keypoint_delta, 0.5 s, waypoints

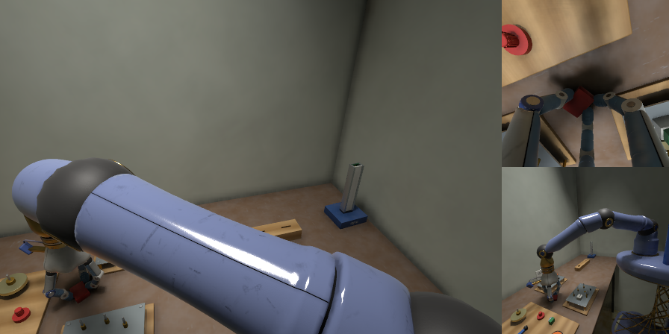R -387 570 422, 0 100 0, 56 0 83, 26, tips 0 -28 146, 14 14 144, -11 10 142. Base. Camera 586, 1 50 87, 100 -2 0

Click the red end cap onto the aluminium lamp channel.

R500498500508501512492501488t500518492i496483495m498491500 B500500500
